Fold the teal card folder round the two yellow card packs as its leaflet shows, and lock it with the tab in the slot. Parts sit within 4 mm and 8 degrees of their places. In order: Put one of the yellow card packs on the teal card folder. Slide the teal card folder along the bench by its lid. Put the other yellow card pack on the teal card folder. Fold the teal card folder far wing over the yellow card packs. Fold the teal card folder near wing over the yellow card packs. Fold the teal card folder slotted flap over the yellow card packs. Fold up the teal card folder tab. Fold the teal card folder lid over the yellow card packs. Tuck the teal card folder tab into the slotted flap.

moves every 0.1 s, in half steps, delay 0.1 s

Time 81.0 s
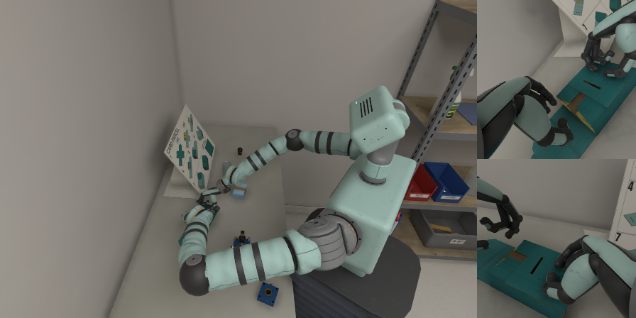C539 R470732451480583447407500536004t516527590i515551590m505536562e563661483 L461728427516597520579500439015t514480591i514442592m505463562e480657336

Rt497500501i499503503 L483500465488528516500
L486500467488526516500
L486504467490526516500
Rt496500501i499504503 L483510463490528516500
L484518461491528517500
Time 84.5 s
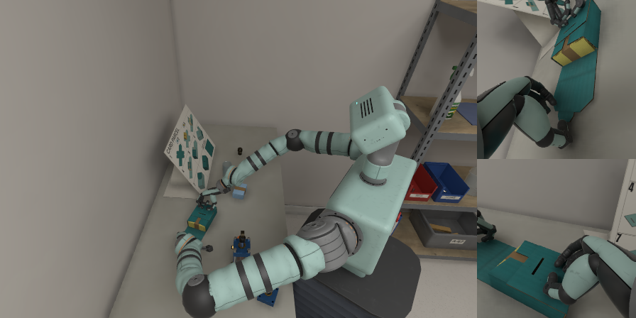C539 R470731450480583447407500536004t514527590i515552592m505536562e563661483 L452739409486599509540514410017t512482592i514442592m505463562e483660324

L505472509512500505500
Ri499503503 L505470511512500505500t504497498
Rt498498502 L506468513512500505500
L507468515509500503500t504496498
L507472517t504496498
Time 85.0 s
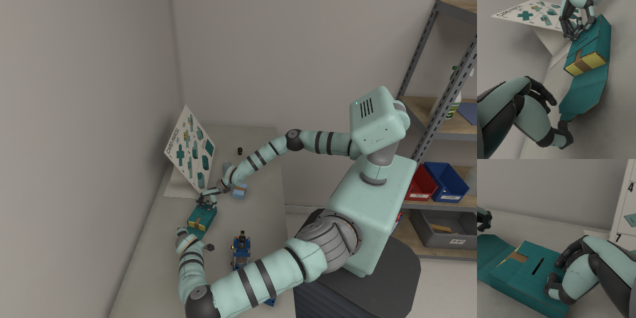C539 R470731451480583447407500536004t514527590i515552592m505536562e563661483 L452732411482596520539526412017t513482591i514442592m505463562e486661319

Rt498497502 L507472515t500499500e494484506
L506472513t498501501e492480509
L507474515
L507476517
Ri498503502 L503480510493500496500
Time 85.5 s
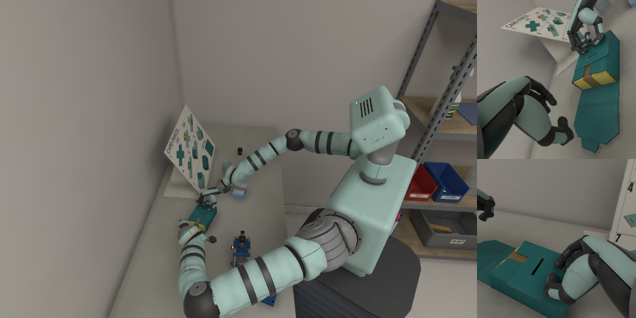C539 R470731451480583447407500536004t514527590i515552592m505536562e563661483 L454724415481596522539528412015t515479590i514442592m505463562e485657320

L498488492478500490500
Rt499497502 L495502485469500487500
L496520487466500485500
L495530489466500485500
Ri499503501 L495530491466500485500
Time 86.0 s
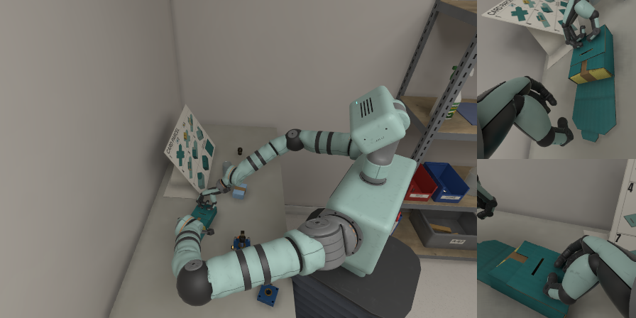C539 R470731451480583447407500536004t514527591i515552592m505536562e563661483 L454725413490599502541506409015t514480591i514441592m505463562e481647328

L496526493468500485500
L498524492471500486500
L498522494481500491500
Rt499497501 L500522494
L501516496
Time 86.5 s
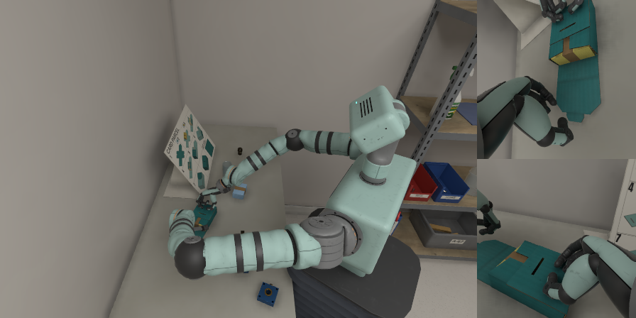C539 R470731451480583447407500536004t514527590i515552592m505536562e563661483 L452733409502597476539477411015t514480591i514441592m505463562e478645340

L501506498
Rt500498501i500502501 L502498499501500502500
Rt500501500i500498500m500500499
Rt501504499i501495498m500500497
Rt501506498i501494498 L500500500509498503500
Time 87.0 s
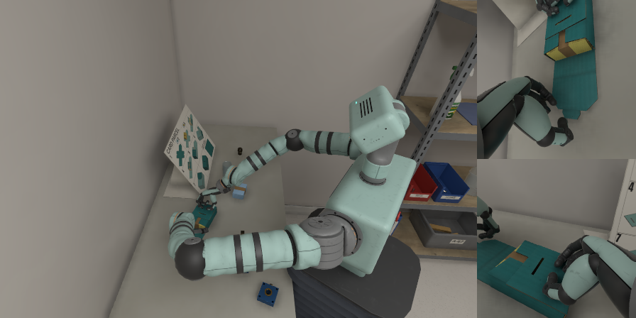C539 R470731451480583447407500536005t515527590i515552591m505536562e563661483 L452735409501597475539477411015t514480591i514441592m505463562e478647340

Rm500500497 L501502496522498510500
Rt499503500i500498500m500500497 L501502491529498514500
Rt499500501i500501501 L501504489531500513500
Rt499498502i499502502m500500497 L501506491529500514500
Ri499503502 L503508495529500514500
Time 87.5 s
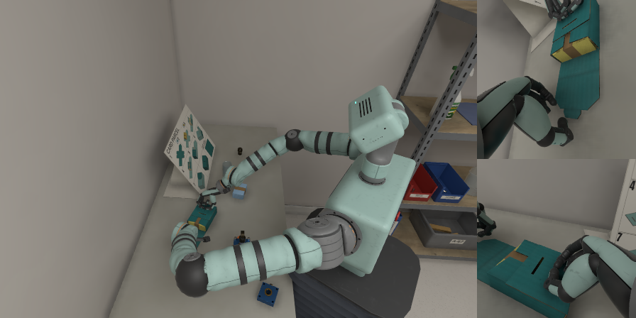C539 R470732451480583447407500536000t516532588i516547589m505537557e563661483 L451737408492600498542501409015t514480591i514441592m505463562e481653327

Rt499497502m500501500 L503508497527500513500
Rt499496502i499503502m500500502 L501508498524500511500
Ri499504502 L502508499517500509500
Rm500500503 L502508501
L504506505502500501500
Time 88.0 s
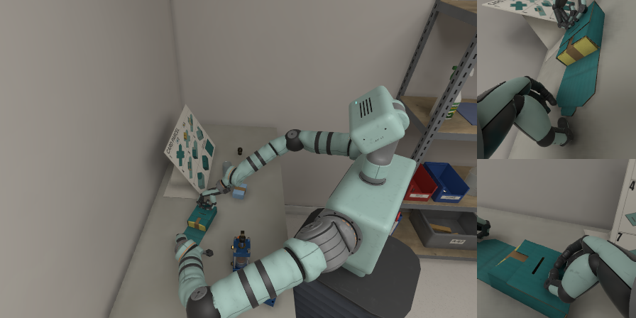C539 R470732450480583447407500536000t516532588i516548589m505537557e563661483 L451739408483597517540523411015t514480591i514441592m505463562e487664319

Rm500500502 L504502507
L503502510
Rm500500501 L503502511
Rm500500501 L505502509t501501501
L505502511
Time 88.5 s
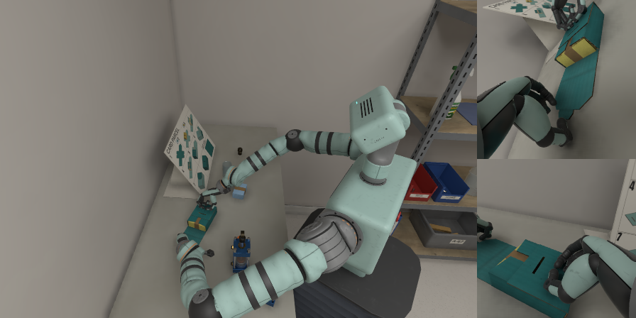C539 R470732450480583447407500536000t516531588i516548589m505537560e563661483 L452740409482597518540524412015t513480590i514441592m505463562e487666319

Rm500500501
L503502510
L502500508t504500500
L502496508t505500500
Rt498496502 L504490507
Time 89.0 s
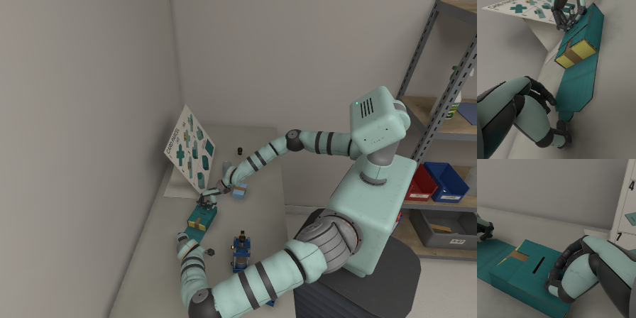C539 R470732450480583447407500536000t516531588i516549589m506536561e563661483 L452739410482597518540524412016t512481591i514441592m505463562e487666320

L504482507502500501500t505499500
Rt499497502 L505478509504500501500t505498499
L507474508
L507472508502498501500
L505472509t499499500
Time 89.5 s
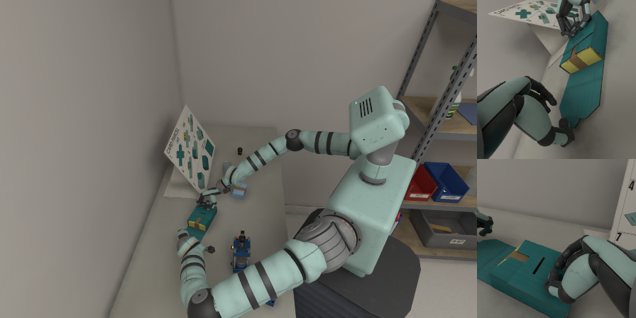C539 R470732451480583447407500536000t516531588i516549589m506537561e563661483 L452735411482596520540526412016t516481591i514441592m505463562e487664319

L505472509502500501500t497500500
L505470511
L506472513
L507474515
L507474517
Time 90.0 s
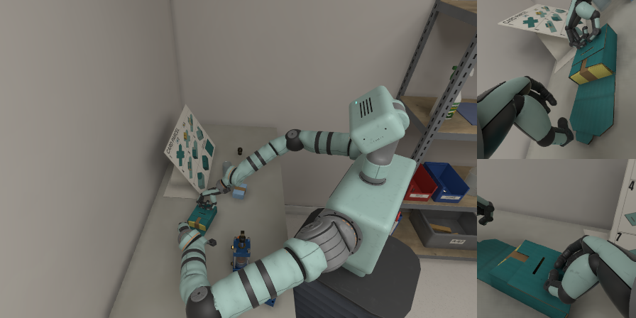C539 R470732451480583447407500536000t516531588i516549589m506537561e563661483 L454728414481596521540528413015t514480591i514441592m505463562e486662319

L508472519e490484516
L505478509493500496500
L497486490478500490500
L494500479471500486500
L495518483468500485500
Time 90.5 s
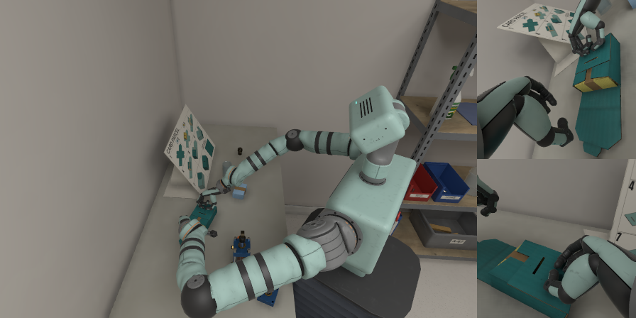C539 R470732451480583447407500536000t516531588i516549589m506537561e563661483 L454723415485598511541516410015t514480591i514441592m505463562e482651324

L497528489466500483500
L497530490466500483500
L498528492468500485500
L498524492471500488500
L498522494481500491500
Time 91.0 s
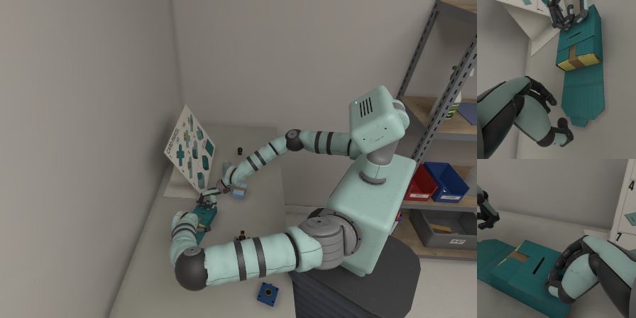C539 R470732451480583447407500536000t516531588i516549589m506537561e563661483 L453731410500598481541483410015t514480591i514441592m505463562e479647337

L500520494493500498500
L500514494
L501506498
hold
hold
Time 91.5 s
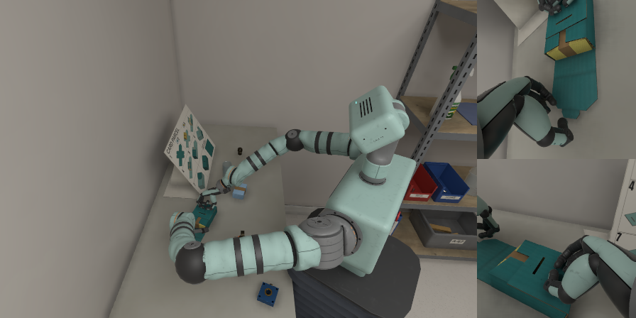C539 R470732451480583447407500536000t516530588i516549589m506537561e563661483 L452736409502597476540477411015t514480591i514441592m505463562e479649339

R504506499 L499504498512500505500
R504508499 L498512494524500511500
L500514492529500514500
L500514494529500514500
L501512498529500512500
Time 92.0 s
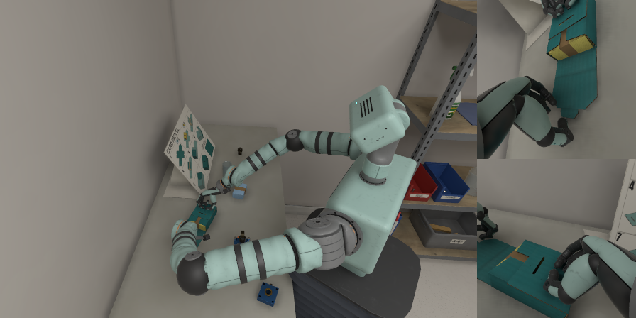C539 R470732451480583447407500535000t516530588i516549589m506537561e563661483 L452738408495599490541493409015t514480591i514441592m505463562e480652332

L502510501527500513500
L504506505517500509500
L504502507
L503502510500500500500
R504508499 L503502510498500499500
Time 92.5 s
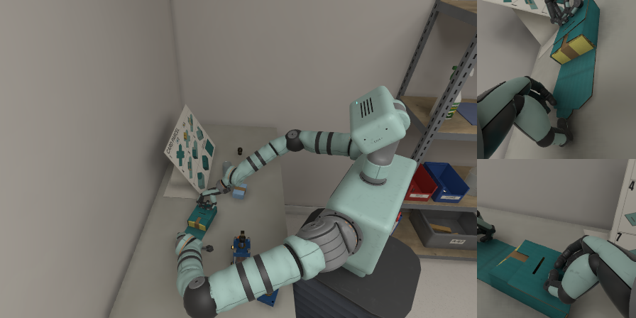C539 R470732451480583447407500536000t516530588i516549589m506537561e563661483 L452740409487599508541513410015t513480590i514441592m505463562e484661325

L503502510493500498500
L502502508490500495500
L502500508486500494500t502500501
L502498506483500493500t503499500e483466539
L502496506481500491500
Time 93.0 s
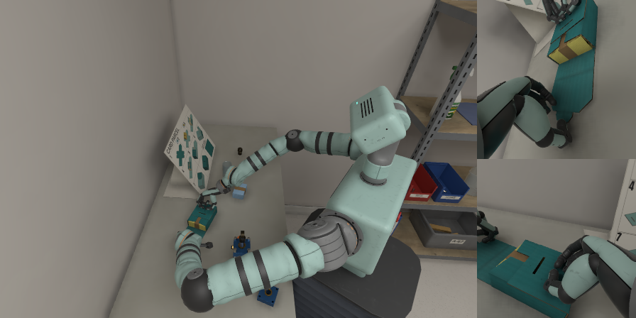C539 R470732451480583447407500536000t516531588i516549589m506537561e563661483 L452740410490599501541505409016t512481591i514442591m505463562e482658329

L504496505481500491500t504498499i500499501
L504496505483500491500
L504496507483500491500t504498499
L504496507483500493500t504498499
L505496509483500493500i499498502
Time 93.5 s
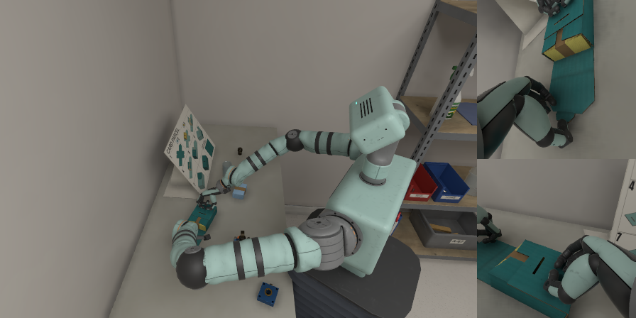C539 R470732451480583448407500536000t516530588i516549589m506537561e563661483 L453740410498599485541487410016t513481591i514442591m505463562e479651338

hold
Lt503497499
L505500503i499497501
hold
Lt503498499
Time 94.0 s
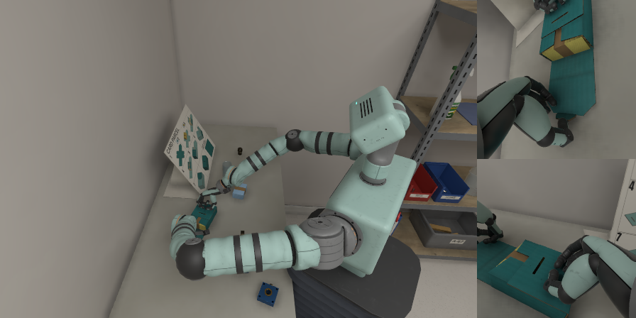C539 R470732451480583448407500536000t516530588i516549589m506537561e563661483 L453739410500598478540480411015t514480591i514442592m505463562e478649341

Lt503498499
L504500507495500497500
L507500508491500497500i500497501
L507500510
L505500509
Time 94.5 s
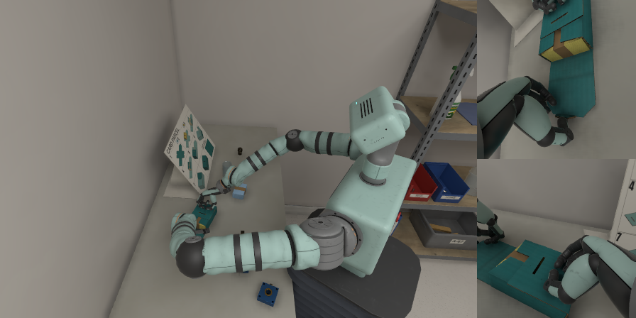C539 R470732451480583448407500536000t516530588i516549589m506537561e563661483 L453739411502597475540477411015t515479590i514441592m505463562e478649343

L505502511502500501500
L505502511507500504500t501499500
L506504513512500507500t500499500
L506504513517500507500
L507504510519500509500t499500500
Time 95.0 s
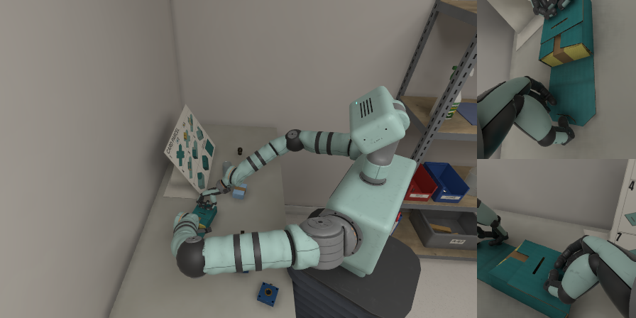C539 R470732451480583447407500536000t516530588i516549589m506537561e563661483 L454739414498598482541485410015t516479590i514441591m505463562e478651341

L507504508519500507500i499498501
L504504505512500505500t499500501
L502502501507500504500t499500501i499499501
L502490499502500501500t499501501
L499476498499498498500
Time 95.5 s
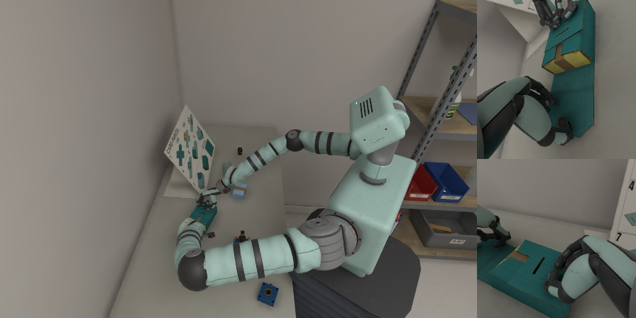C539 R470732451480583447407500536000t516530588i516549589m506537561e563661483 L455740416493600495541499409015t515479590i514440592m505463562e479654337

L499462498505488494500i500501499
L503456495510478491500
L503456489512472486500i500502499
L501464481512472484500
L496476474510472486500i500501500
